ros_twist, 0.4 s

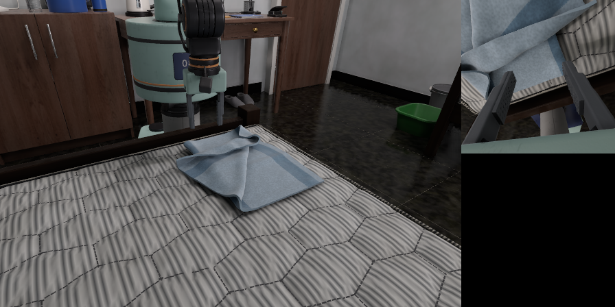R 521 -138 638, 0 0 -100, -23 -97 0, 56. Camera 1078 -413 914, -74 46 -50, 52 86 2

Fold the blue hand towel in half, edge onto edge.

twist: {linear: {x: 0.006, y: -0.082, z: 0.004}, angular: {x: 0.00, y: 0.00, z: -0.69}}
gripper: {position: 0.056}
